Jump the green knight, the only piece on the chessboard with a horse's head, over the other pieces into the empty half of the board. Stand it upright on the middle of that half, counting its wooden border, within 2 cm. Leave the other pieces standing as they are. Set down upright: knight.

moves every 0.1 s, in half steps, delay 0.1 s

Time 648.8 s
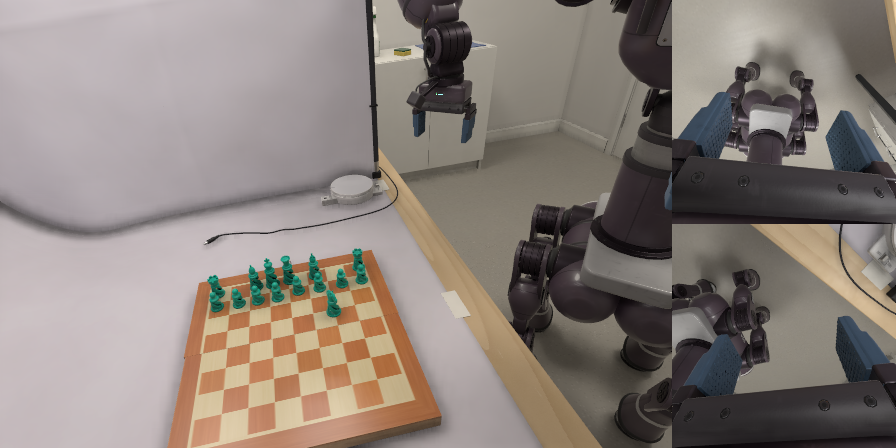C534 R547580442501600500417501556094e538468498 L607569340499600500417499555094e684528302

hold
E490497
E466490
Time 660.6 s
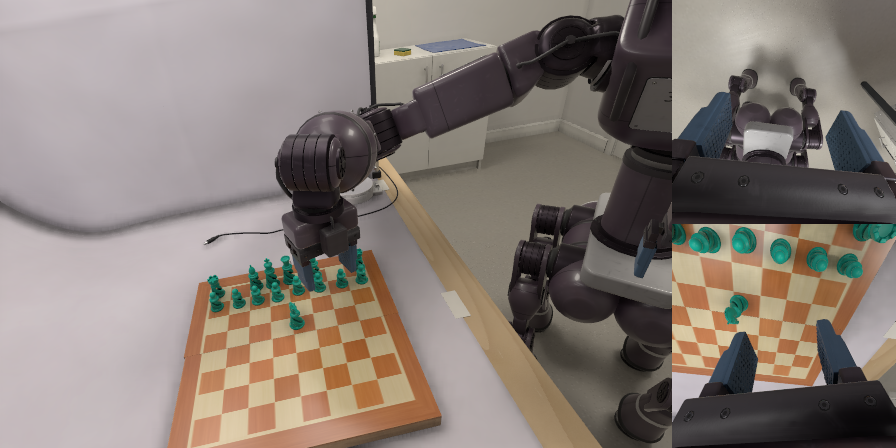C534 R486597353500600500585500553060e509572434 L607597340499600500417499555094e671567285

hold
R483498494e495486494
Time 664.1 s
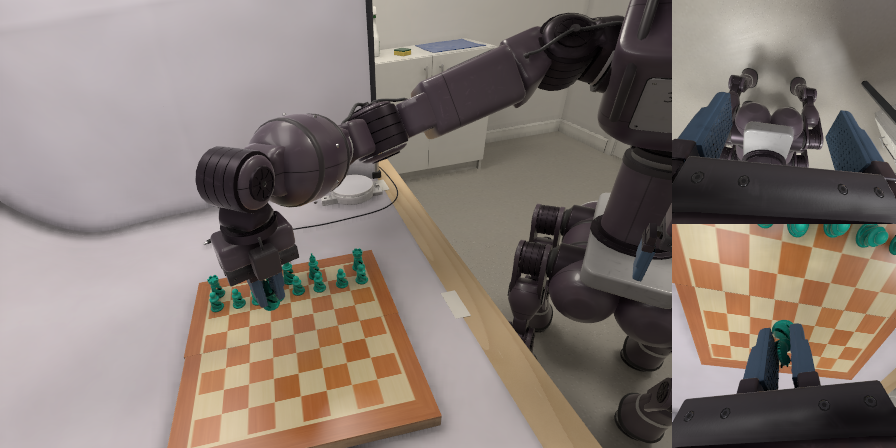C534 R466593341500600500585500553015e510563414 L607598340499600500417499555094e671568285

hold
hold
R510496479e501492486
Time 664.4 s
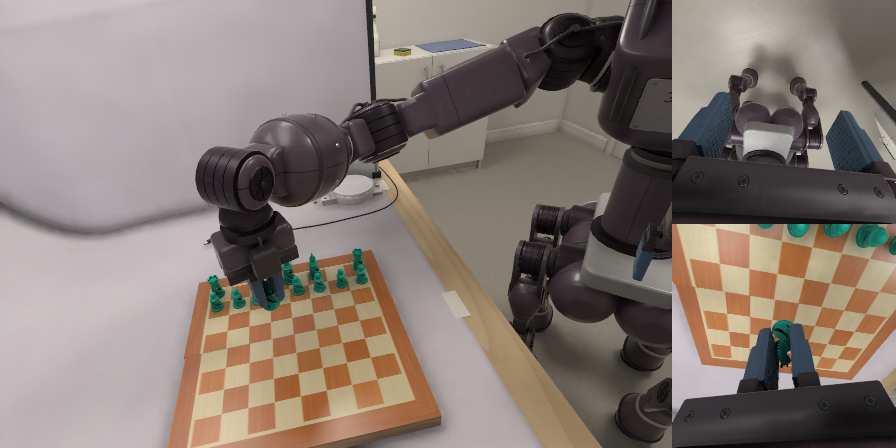C534 R466593341500600500585500553015e510563414 L607598340499600500417499555094e671568285

R522492456
R531490433
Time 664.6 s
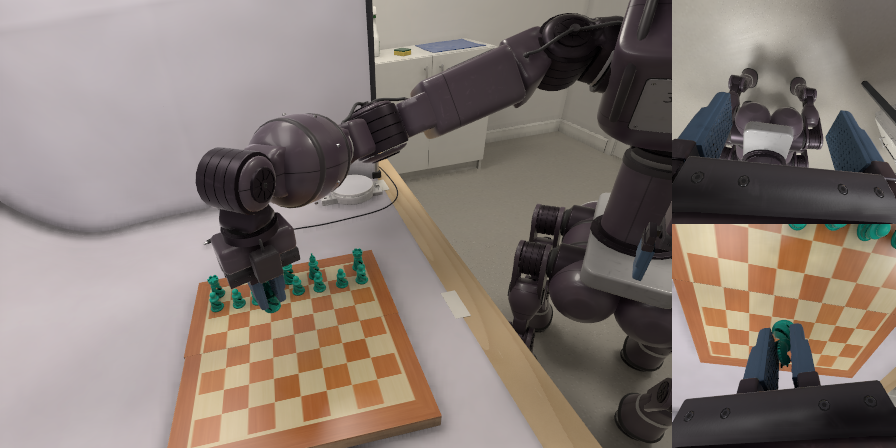C534 R468593337500600500585500553015e510562411 L607598340499600500417499555094e671568285

R536500422
R535532428
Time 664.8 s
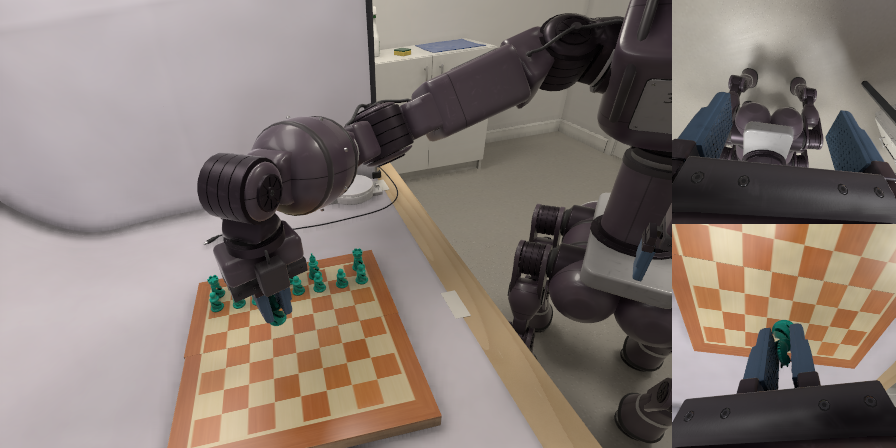C534 R472592329500600500585500553015e512562404 L607598340499600500417499555094e671568285

R528566443
R513578469
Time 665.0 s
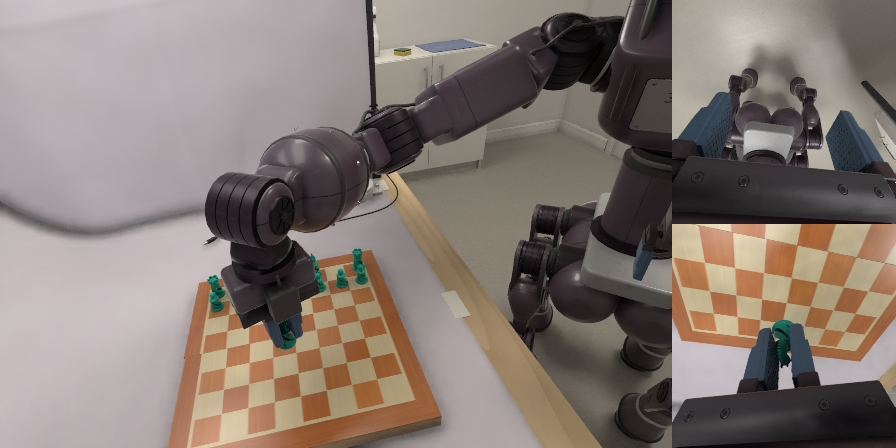C534 R475599322500600500585500553015e515564398 L607598340499600500417499555094e671568285

R505568487
R500548500
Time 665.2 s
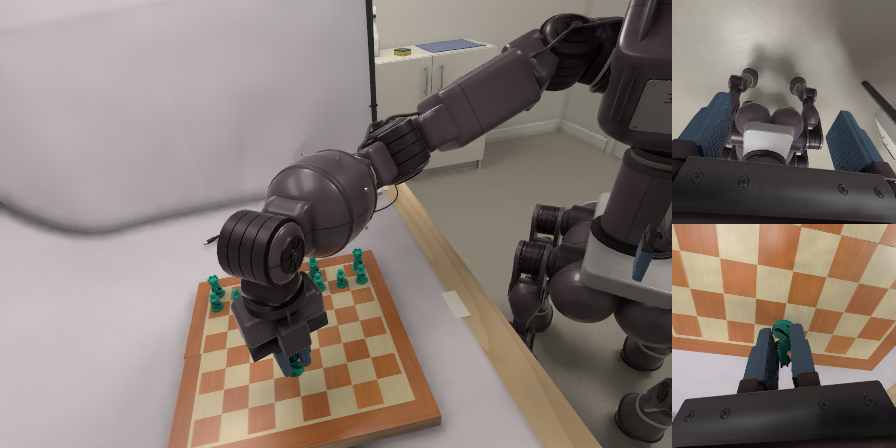C534 R476606321500600500585500553015e517567397 L607598340499600500417499555094e671568284

R502534500
R500520500
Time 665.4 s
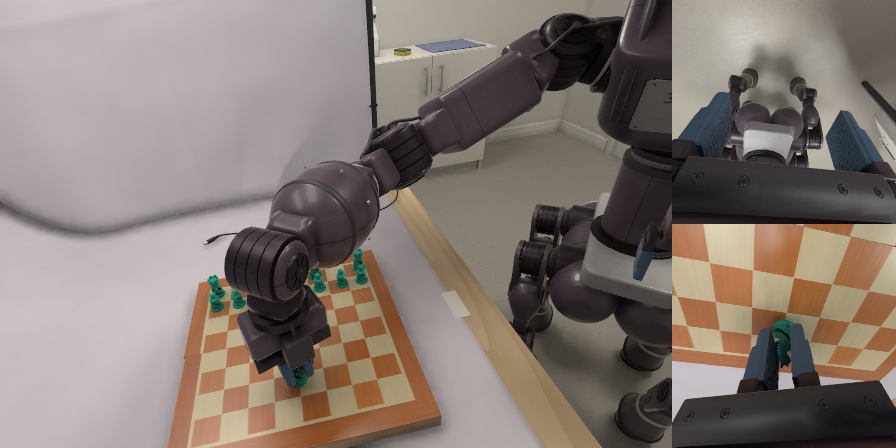C534 R476610321500600500585500553015e518569397 L607598340499600500417499555094e671568284

R500510500500502500540
R498506500500502500540
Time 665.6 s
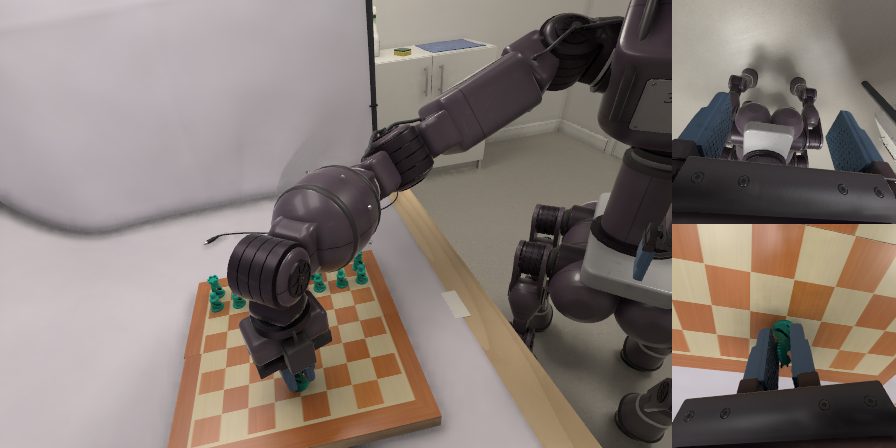C534 R476611321500600500585500553015e518569397 L607598340499600500417499555094e671568285

R500506500500500500540
R500506500500500500540
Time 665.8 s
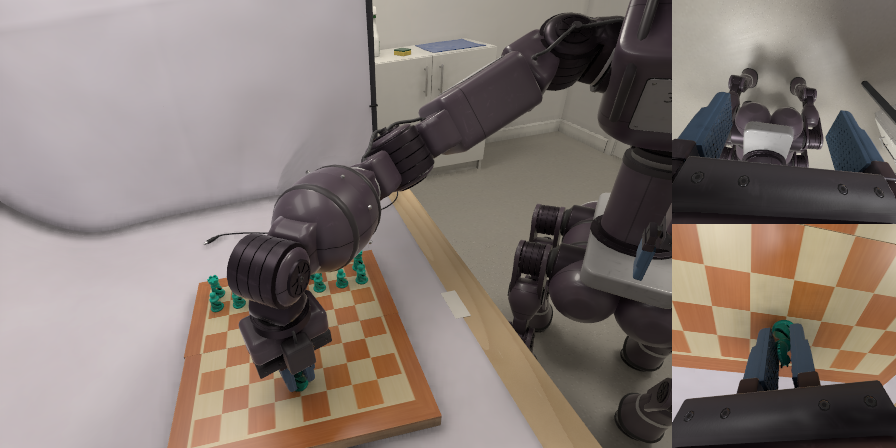C534 R476611321500600500585501552015e518569397 L607598340499600500417499555094e671568285

R500506500500500498540
R498500500500500500531
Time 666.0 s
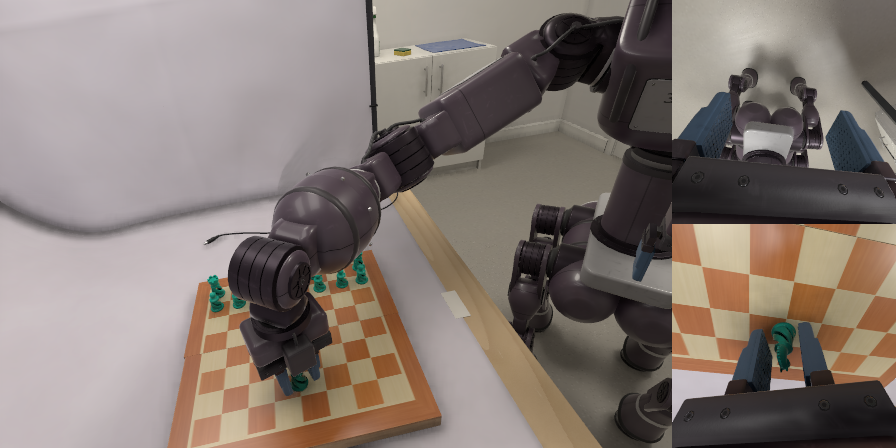C534 R476612321500600500585500552044e518570397 L607598340499600500417499555094e671568285

hold
hold
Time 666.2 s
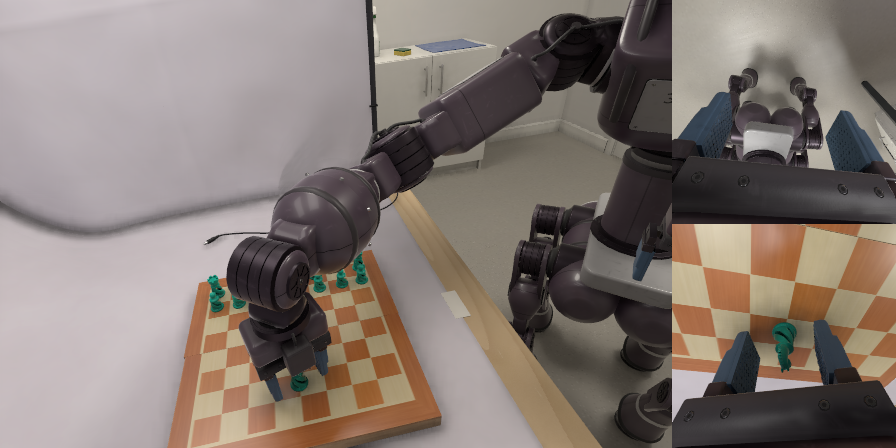C534 R476611321500600500585500552055e518570397 L607598340499600500417499555094e671568285

hold
hold
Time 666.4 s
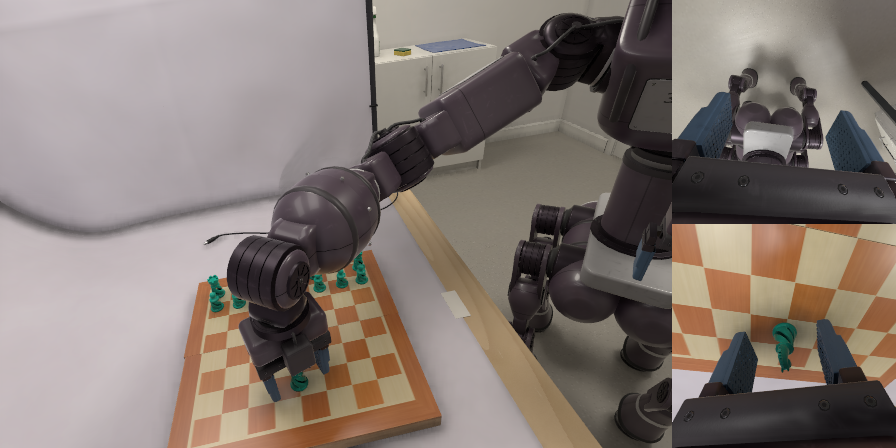C534 R476612321500600500585500552060e518570397 L607598340499600500417499555094e671568285

hold
hold
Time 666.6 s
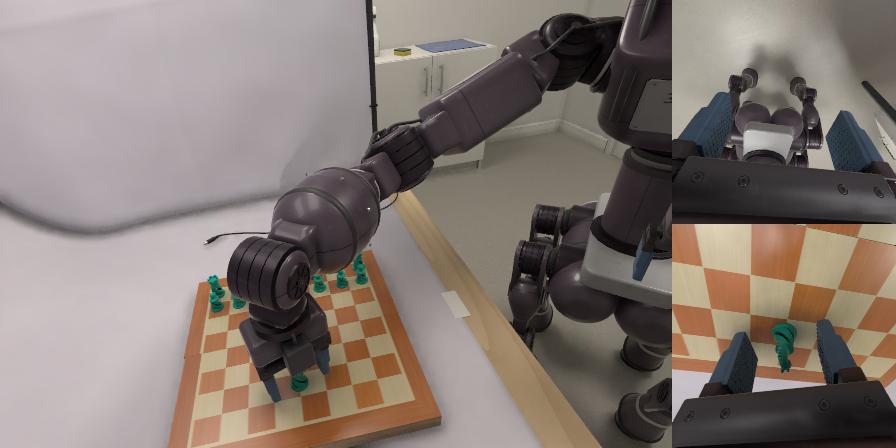C534 R476612321500600500585500552060e518570397 L607598340499600500417499555094e671568285

hold
R500482500
R502462500
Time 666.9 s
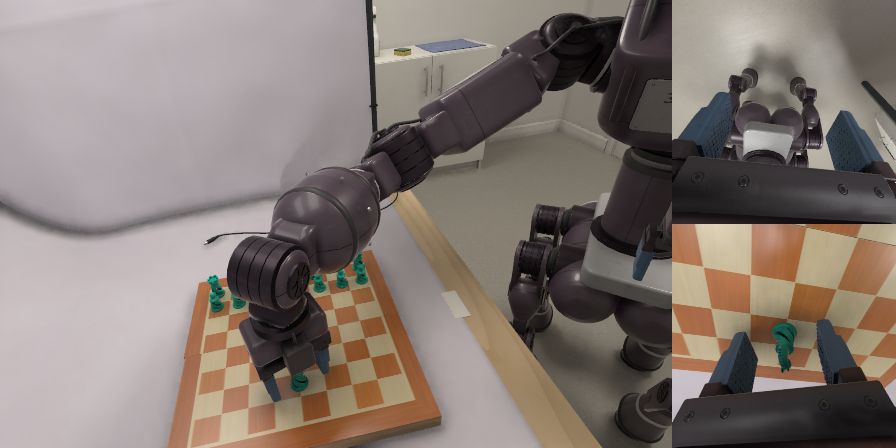C534 R476611321500600500585500552060e518569397 L607598340499600500417499555094e671568285

R500440500
R502430502
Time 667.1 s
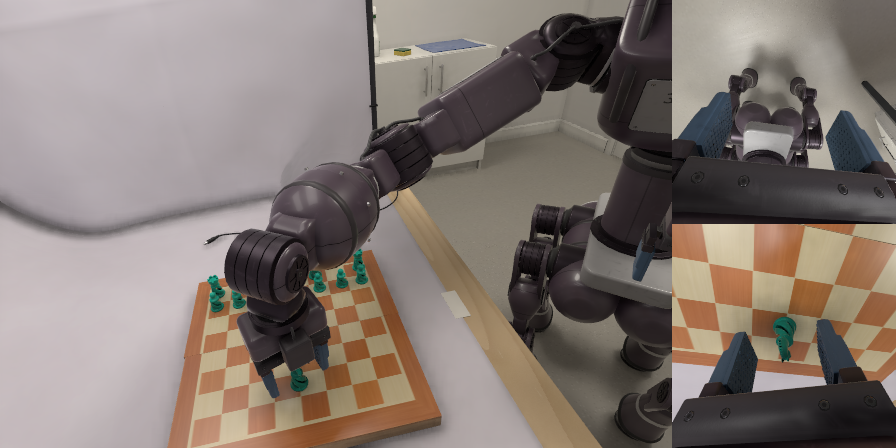C534 R476606321500600500585500552060e517567397 L607598340499600500417499555094e671568285

R507422507e485466512
R516424517
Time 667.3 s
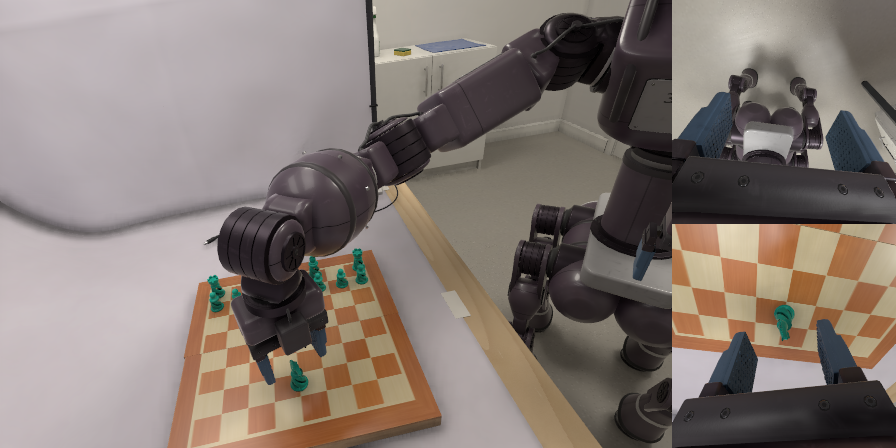C534 R476598321500600500585500552060e515564398 L607598340499600500417499555094e671568285

R527432531
R540446540e476494557
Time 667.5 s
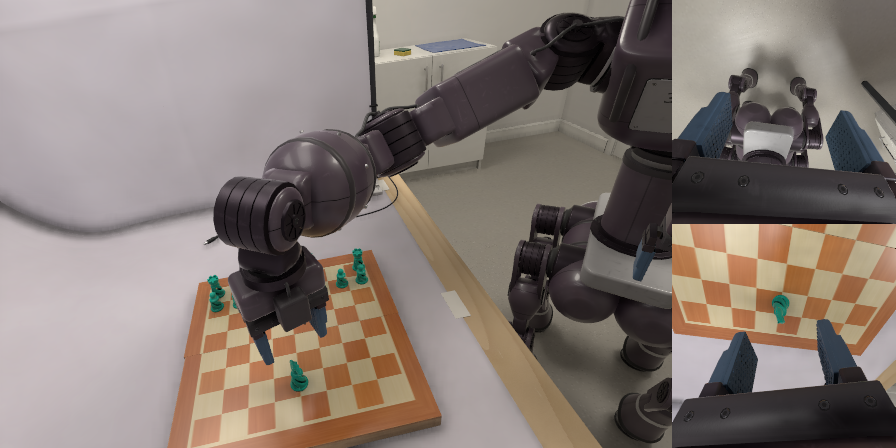C534 R478590323499600500585501552060e513562402 L607598340499600500417499555094e671568285

R540464542e474488561
R534476537e479482552
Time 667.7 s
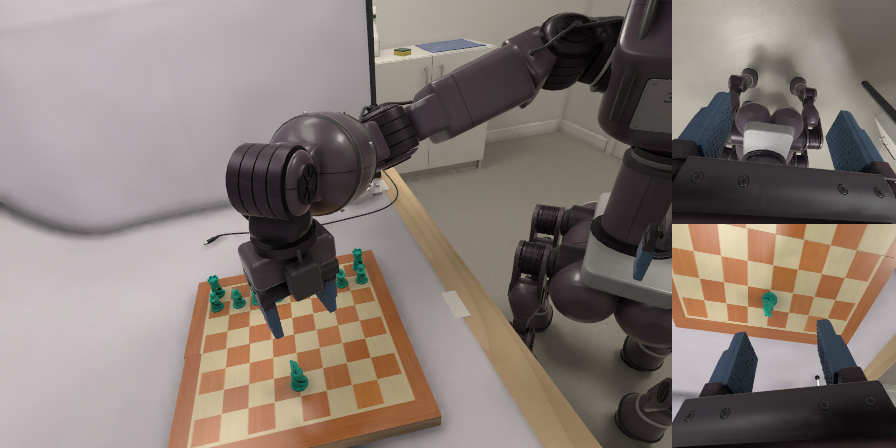C534 R482585328499600500585501552060e510561408 L607598340499600500417499555094e671568284

R520488522e489488531
hold
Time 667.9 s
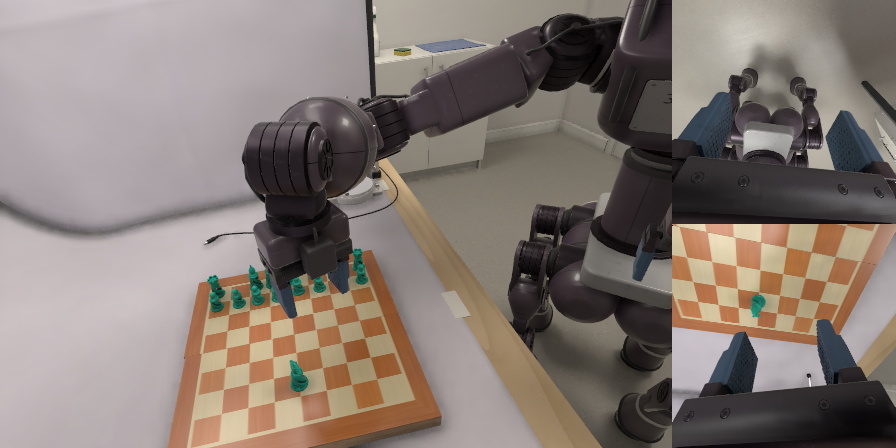C534 R486583331499600500585501552060e509559412 L607598340499600500417499555094e671568284

R502504500
hold
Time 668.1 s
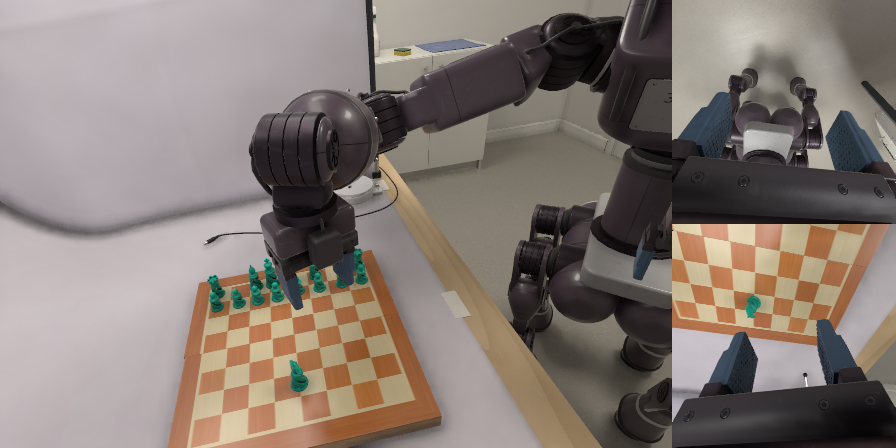C534 R486583331500600500585500552060e509560412 L607598340499600500417499555094e671568285

hold
R500498500
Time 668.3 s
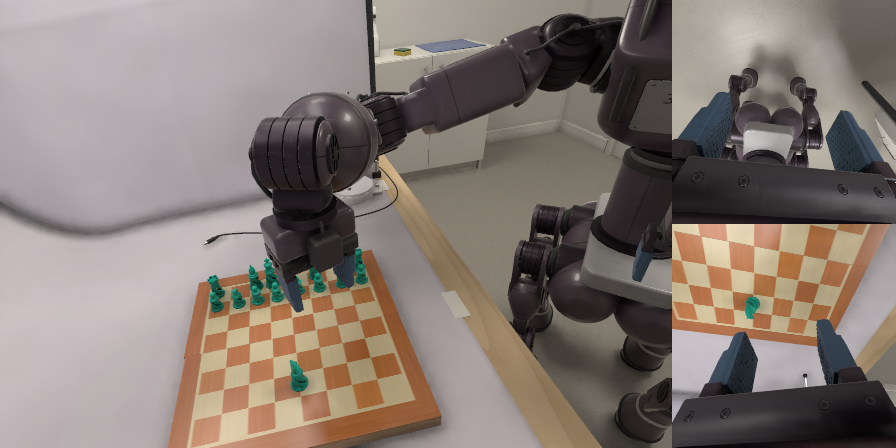C534 R486583332500600500585500552060e509559412 L607598340499600500417499555094e671568284

hold
hold
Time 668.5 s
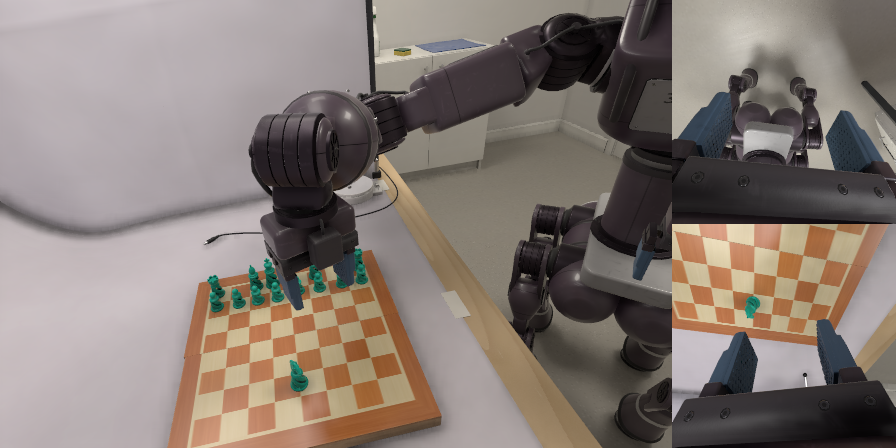C534 R486583332500600500585500552060e509559412 L607598340499600500417499555094e671568285

hold
hold
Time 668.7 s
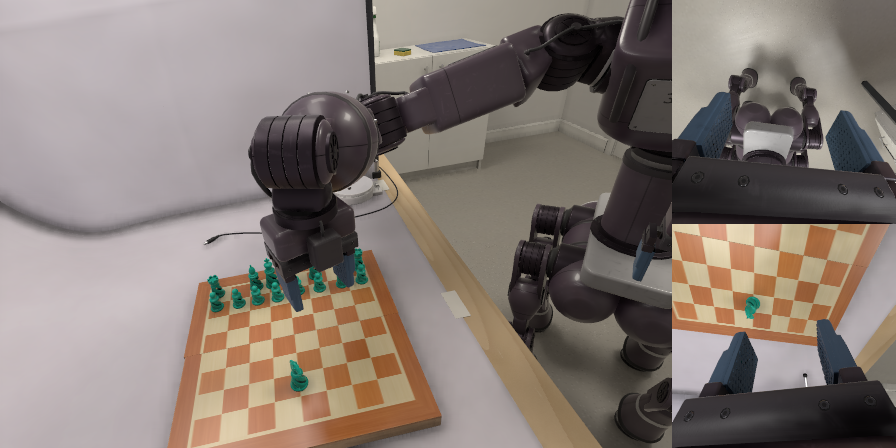C534 R486583332500600500585500552060e509559412 L607598340499600500417499555094e671568284

hold
hold
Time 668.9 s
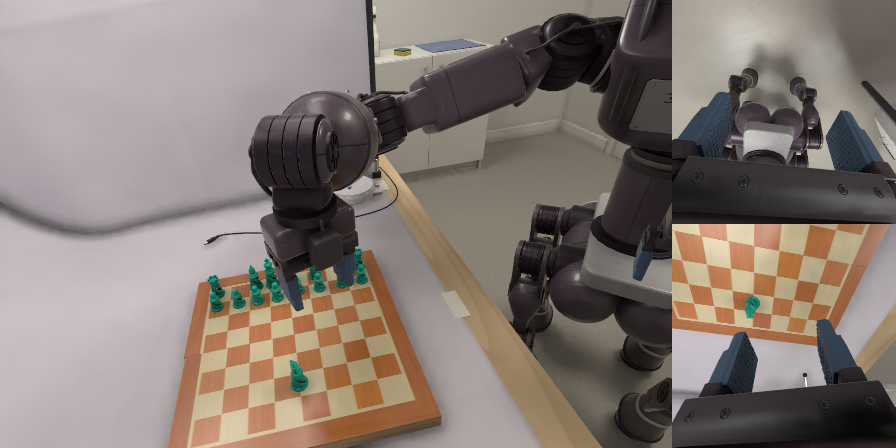C534 R486583332500600500585500552060e509559412 L607598340499600500417499555094e671568284

hold
hold
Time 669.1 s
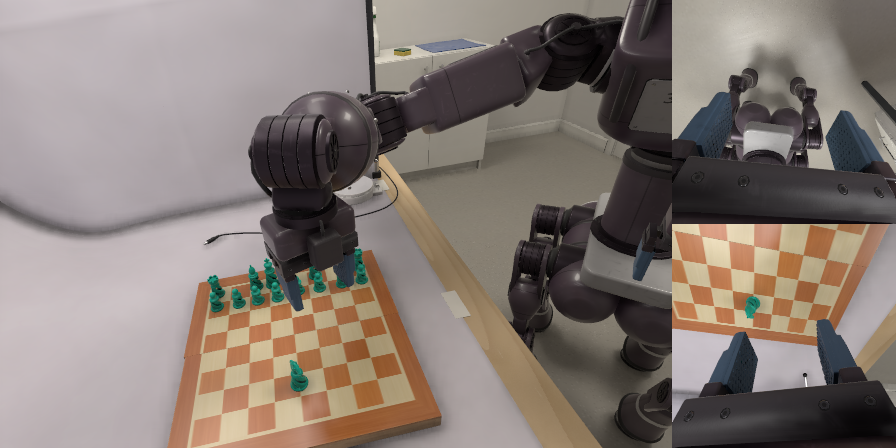C534 R486583332500600500585500552060e509559412 L607598340499600500417499555094e671568284

hold
hold
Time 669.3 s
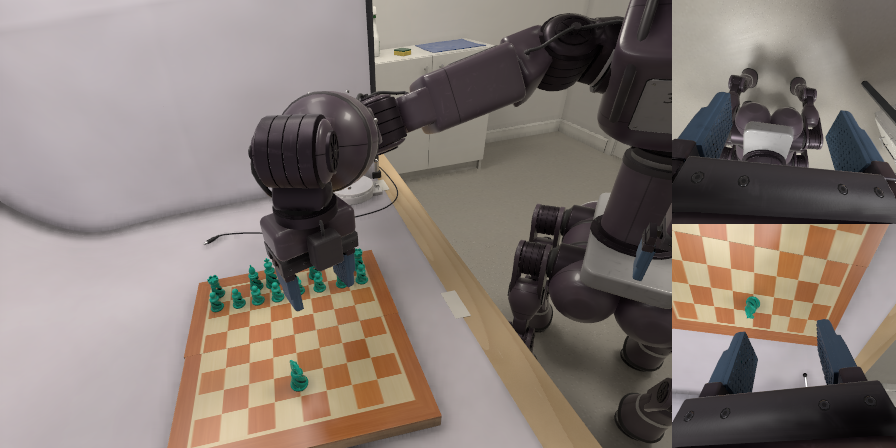C534 R486583332500600500585500552060e509559412 L607598340499600500417499555094e671568284

hold
hold
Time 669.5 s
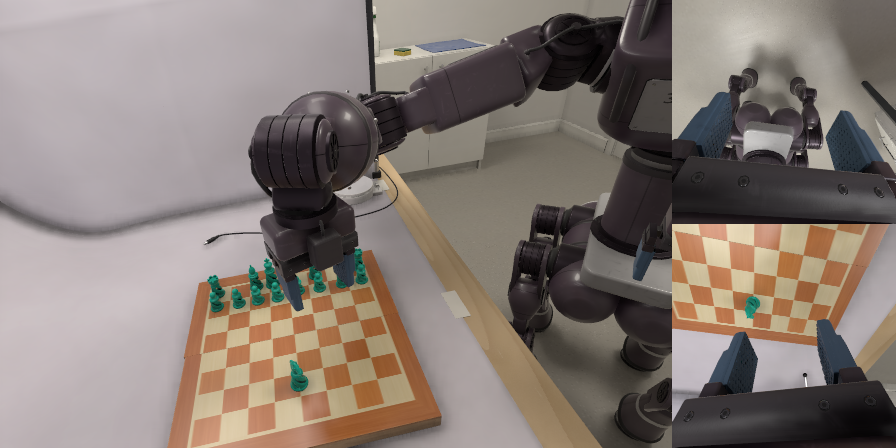C534 R486583332500600500585500552060e509559412 L607598340499600500417499555094e671568284

done
